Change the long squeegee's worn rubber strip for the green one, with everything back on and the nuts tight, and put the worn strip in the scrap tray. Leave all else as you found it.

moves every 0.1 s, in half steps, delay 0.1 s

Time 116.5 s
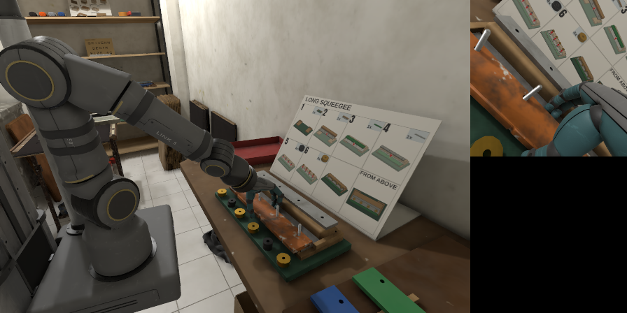C523 R512594385508600505589491546053t513507604i517572605m504572605e428503349

Rt500499500i500495500m500495500
Ri500498500m500495500
Rt500505500i500497500m500499500
Rt501518498i500492499m500497499
Rt502528496i500485498m500493499
Rt502529494i500483497m500491498
R502500498t502529494i500481497m500489498
hold
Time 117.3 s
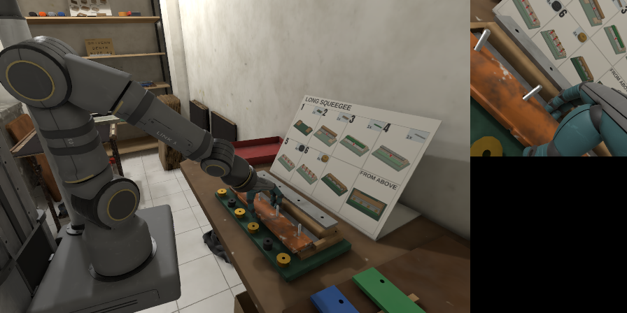C523 R512594385508600505588491546046t513510605i518569605m504569605e429503349

hold
R500500498
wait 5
R502496498
R502490498e501492496
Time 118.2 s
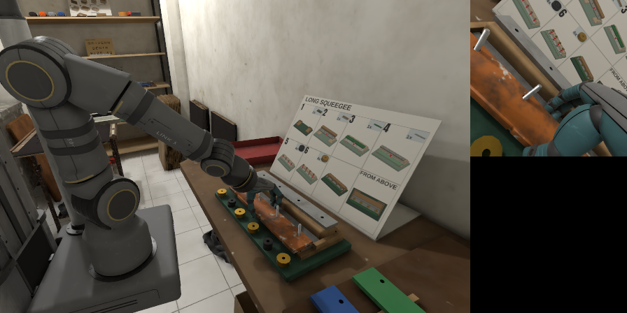C523 R512594385508600505589491546046t513510605i518568605m504569605e428503349

R502486498e501486496
R502486500e501486496
Re500492498
R500496500
